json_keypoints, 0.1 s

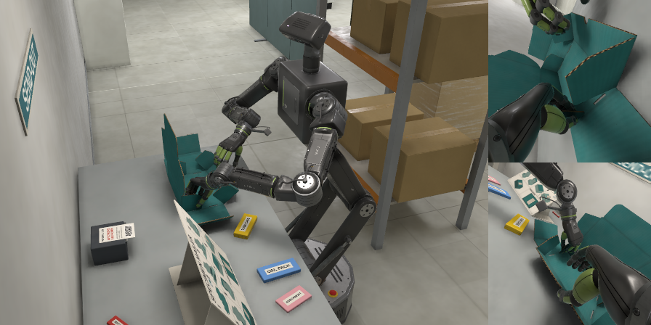R 365 32 87, 30 21 -93, 74 56 37, 53, tips 15 13 124, 21 80 125, 4 82 125, -13 82 122, -27 84 109. L 523 144 32, 44 -1 -90, -8 100 -5, 0, tips 16 -36 124, 21 -49 125, 4 -51 124, -13 -51 122, -30 -50 110. Base. Camera 792 1600 1119, -25 -81 -53, -95 31 -1
{"right": {"points": [328.6, 6.9, 198.4, 337.9, 11.4, 73.4, 392.3, 52.1, 100.3], "thumb": [15.1, 13.3, 124.1], "index": [20.7, 80.5, 125.2], "middle": [3.9, 82.3, 125.4], "ring": [-12.7, 82.3, 121.5], "little": [-27.4, 84.3, 109.1]}, "left": {"points": [470.1, 145.4, 139.6, 522.6, 154.0, 31.6, 524.2, 134.1, 32.6], "thumb": [16.5, -35.9, 124.4], "index": [21.5, -48.8, 124.6], "middle": [3.7, -51.0, 123.6], "ring": [-12.7, -50.8, 121.5], "little": [-30.2, -50.3, 109.5]}, "base": [0.0, 0.0, 0.000]}

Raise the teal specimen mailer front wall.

{"right": {"points": [307.9, 13.4, 185.9, 329.0, 23.0, 62.6, 384.8, 55.6, 96.2], "thumb": [15.1, 12.7, 124.0], "index": [21.2, 80.0, 125.2], "middle": [3.9, 81.2, 125.4], "ring": [-12.7, 80.3, 121.5], "little": [-27.4, 82.8, 109.1]}, "left": {"points": [471.2, 146.5, 133.0, 522.6, 155.7, 24.5, 524.3, 135.8, 25.5], "thumb": [18.7, -48.2, 120.8], "index": [20.6, -42.9, 122.2], "middle": [4.2, -50.1, 123.0], "ring": [-12.6, -49.8, 121.5], "little": [-27.2, -47.3, 108.5]}, "base": [0.0, 0.1, 0.000]}
